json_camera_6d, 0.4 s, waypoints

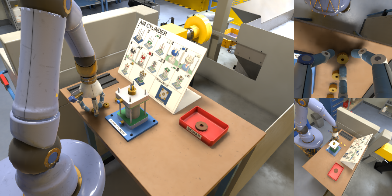R -223 47 919, -2 77 64, -43 -58 69, 42, tips 0 -29 147, 25 14 146, -25 14 147. Base. Camera 646, 3 -77 -64
{"arm": {"position": [-0.223, 0.047, 0.919], "rotation": [-0.903, 0.256, -0.345, -0.429, -0.583, 0.690], "gripper": 0.042, "thumb": [0.000, -0.029, 0.147], "index": [0.025, 0.014, 0.146], "middle": [-0.025, 0.014, 0.147]}, "base": [0.000, 0.000, 0.000]}

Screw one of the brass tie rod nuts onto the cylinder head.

{"arm": {"position": [-0.224, 0.049, 0.920], "rotation": [-0.903, 0.257, -0.346, -0.430, -0.584, 0.689], "gripper": 0.035, "thumb": [0.000, -0.023, 0.147], "index": [0.020, 0.012, 0.146], "middle": [-0.021, 0.011, 0.147]}, "base": [0.000, 0.000, 0.000]}
